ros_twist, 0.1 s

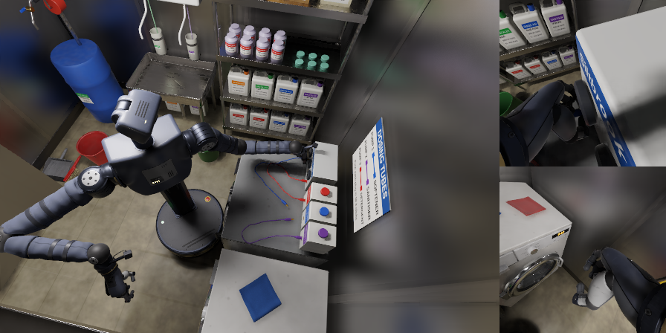R 437 -287 184, 9 23 -97, 93 -36 0, 17, tips 17 24 106, 17 69 107, 6 44 74, -10 40 66, -22 39 59. L 247 778 37, 47 18 -86, 73 -62 27, 11, tips 12 -29 106, 19 -64 108, 6 -44 64, -10 -43 57, -22 -41 51. Base. Camera 712 50 1303, -41 28 -87, 51 86 4

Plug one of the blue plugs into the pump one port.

right_twist: {linear: {x: 0.000, y: 0.000, z: 0.000}, angular: {x: 0.00, y: 0.00, z: 0.00}}
right_gripper: {position: 0.017}
right_thumb: {thumb_x: 0.000, thumb_y: 0.000, thumb_z: 0.000}
right_index: {index_x: 0.000, index_y: 0.000, index_z: 0.000}
right_middle: {middle_x: 0.000, middle_y: 0.000, middle_z: 0.000}
right_ring: {ring_x: 0.000, ring_y: 0.000, ring_z: 0.000}
right_little: {little_x: 0.000, little_y: 0.000, little_z: 0.000}
left_twist: {linear: {x: 0.000, y: 0.000, z: 0.000}, angular: {x: 0.00, y: 0.00, z: 0.00}}
left_gripper: {position: 0.019}
left_thumb: {thumb_x: 0.009, thumb_y: -0.017, thumb_z: 0.000}
left_index: {index_x: 0.000, index_y: 0.000, index_z: 0.000}
left_middle: {middle_x: 0.000, middle_y: 0.005, middle_z: 0.015}
left_ring: {ring_x: 0.001, ring_y: -0.003, ring_z: 0.009}
left_little: {little_x: 0.000, little_y: -0.004, little_z: 0.011}
cmd_vel: {linear: {x: 0.000, y: 0.000}, angular: {z: 0.00}}
